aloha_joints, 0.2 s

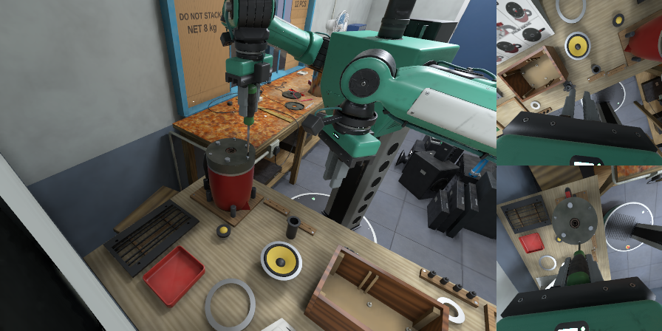R joints 111 10 -92 81 110 -95 -40, 582 47 371, 0 0 -100, -93 -36 0, 29. L joints 99 59 -84 116 -80 100 -134, 502 284 297, 0 0 -100, -22 -98 0, 15. Torso joints 604. Base. Camera 837 516 602, -39 -69 -61, -88 46 4
[1.726, 1.029, -1.470, 2.032, -1.396, 1.742, -2.342, 0.14, 1.936, 0.169, -1.609, 1.410, 1.919, -1.651, -0.695, 0.26, 0.604, 0.000, 0.000, 0.000]

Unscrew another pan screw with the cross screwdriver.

[1.724, 1.030, -1.471, 2.033, -1.398, 1.739, -2.342, 0.14, 1.967, 0.172, -1.653, 1.419, 1.958, -1.619, -0.254, 0.00, 0.606, 0.000, 0.000, 0.000]
